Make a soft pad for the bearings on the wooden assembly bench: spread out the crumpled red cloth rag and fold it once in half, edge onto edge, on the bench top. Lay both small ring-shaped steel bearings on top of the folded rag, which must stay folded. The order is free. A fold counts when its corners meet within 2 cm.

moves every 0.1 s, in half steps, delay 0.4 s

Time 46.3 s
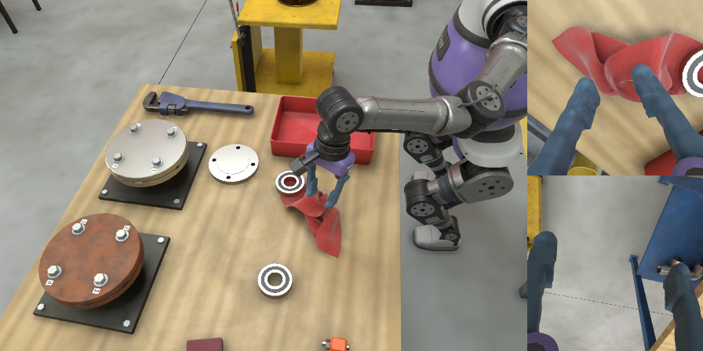C550 R563650559500600500480500402100e604608627 L517675381490599487422500562033e596644412

hold
hold
hold
hold
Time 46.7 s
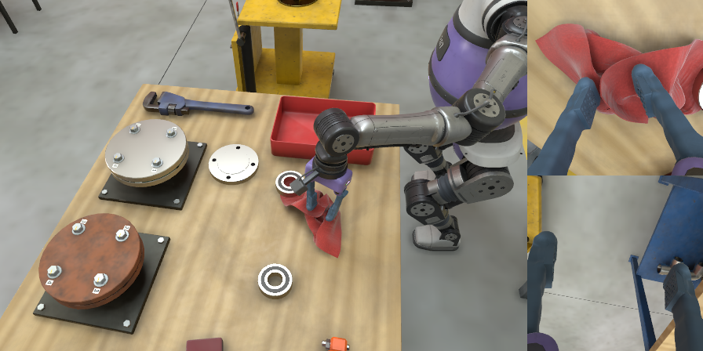C550 R563650559500600500480500402100e604608627 L517686381491599488420500560030e597648411

hold
hold
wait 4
L485496489492512506500
L468492477486526514500
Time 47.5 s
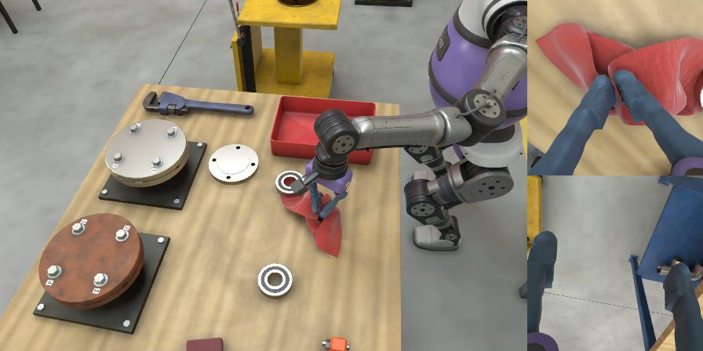C550 R563650559500600500480500402100e604608627 L517686381491599488420500561002e597648411

L449490467481536521500
L433492460476542528500
L424498459474544534500
L424504462477542538500
L429514465479542543500
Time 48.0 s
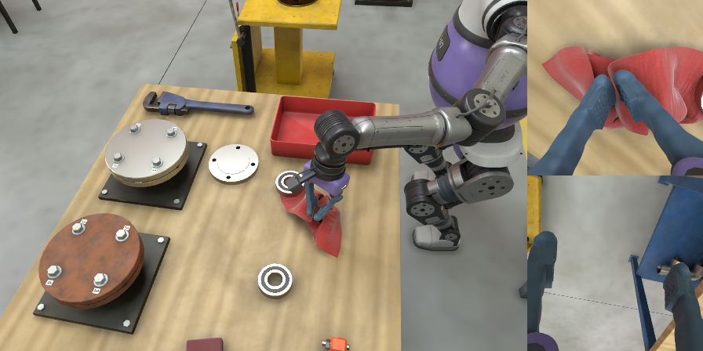C550 R563650559500600500480500402100e604608627 L513685377482597483429499571002e597648411

L436522470477542545500
L450528474471538534500
L461530478460532520500
L473528486450522500500
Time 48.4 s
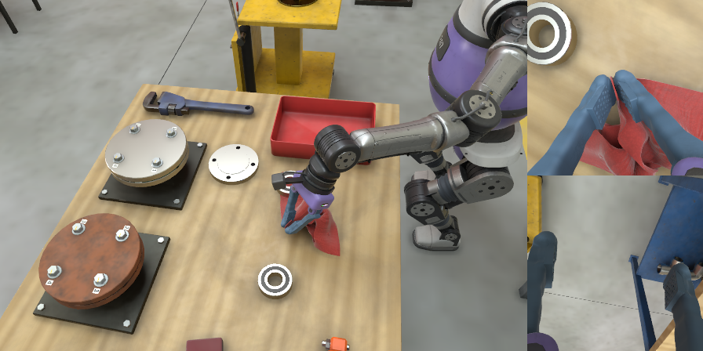C550 R563650559500600500480500402100e604608627 L495686368447582478460499591002e597651411

L485520492446510482500
L492512494455502480500
L496510495469500484526
L498508494484498490500
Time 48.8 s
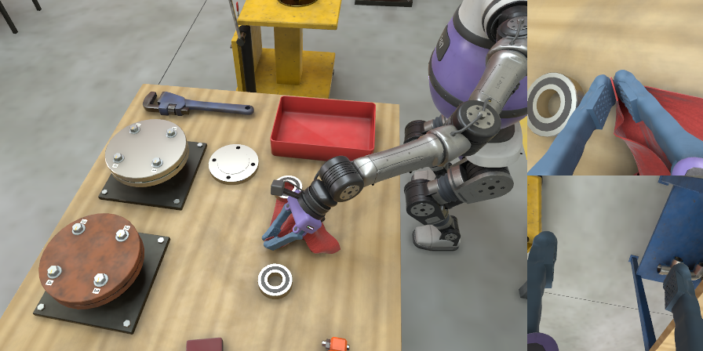C550 R563650559500600500480500402100e604608627 L486691364430567474481517597002e598656411

L499502496
L500494500
L500498503
L500484500
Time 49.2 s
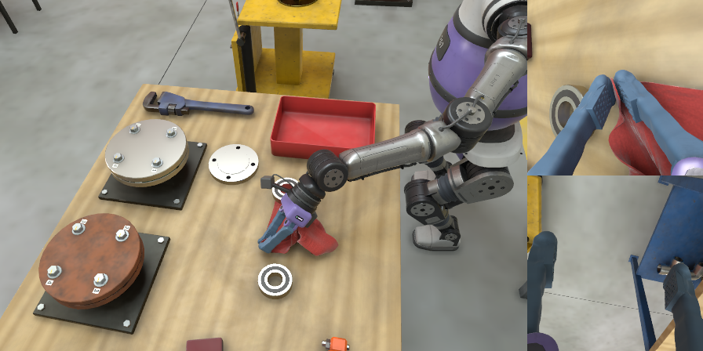C550 R563650559500600500480500402100e604608627 L485693363437565457487546588005e595656413

L504464502502500499497
L516442507506496498500
L530430511511490494489
L550430516519486489500
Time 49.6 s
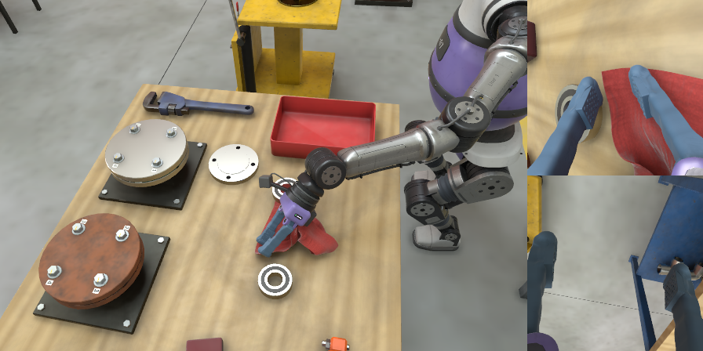C550 R562650559500600500480500402100e604608627 L484691363438565456487547587028e594656414

L565436522525482487493
L574442524527480485500
L576446526528480484496
L573450525528480484500
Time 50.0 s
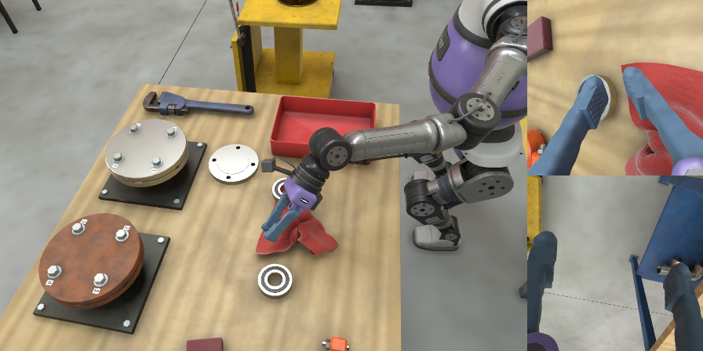C550 R563650559500600500480500402100e604608627 L489678364443570457484542589017e596651411

L564454525524482485495
L548466517519486489500
L533478512514490491500
L517490504
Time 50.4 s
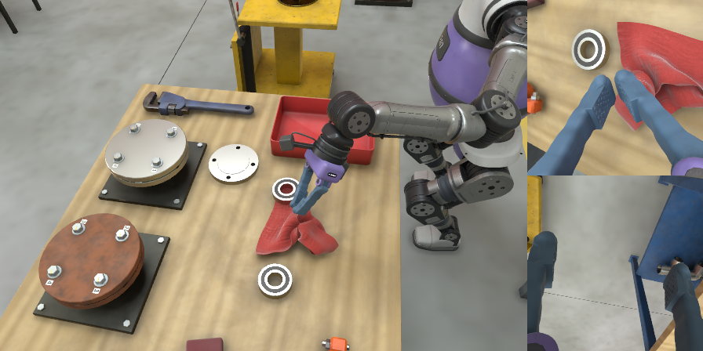C550 R563650559500600500480500402100e604608627 L505665370456583465475526593003e602646407

L504498502
L500500500502500499500
hold
hold
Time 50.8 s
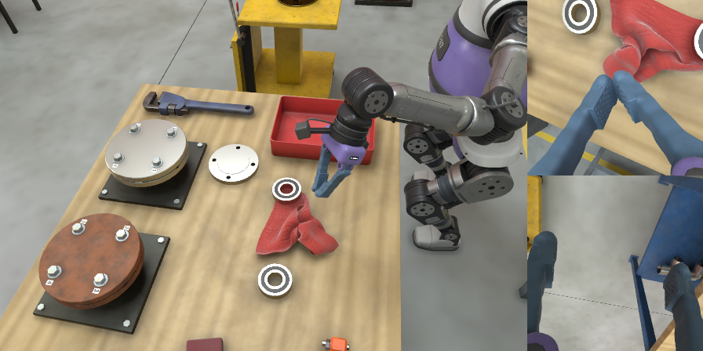C550 R563650559500600500480500402100e604608627 L515658373466590472468516593000e604643406

L503514497503514500510
L505528493507530502513
L508542488510544502500
L510552487513556503512
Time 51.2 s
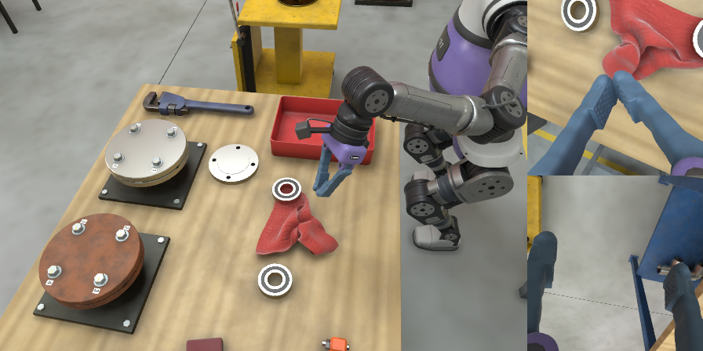C550 R563650559500600500480500402100e604608627 L515658373466590473468516593000e604643407

L513554487513560503500
L514556486513560503506
L511564488511554504500
L509570492510546502500
